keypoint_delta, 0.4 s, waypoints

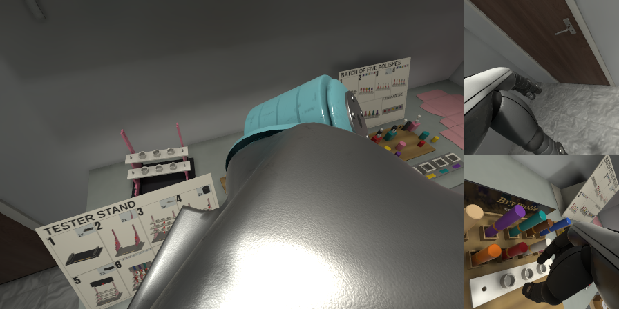R 248 638 446, 16 98 -13, 53 3 85, 22, tips 15 21 124, 15 73 125, 7 43 74. L -475 198 -163, 0 100 0, 95 0 -32, 96, tips 15 12 123, 21 -106 124, 4 -106 125. Base. Head -71 50. Camera 750, 0 76 65, 100 0 0

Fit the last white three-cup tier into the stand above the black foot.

R554532507488502503506499488t500500500i500500500m500500500 L500500500500500500500500501 B500500500 E501499
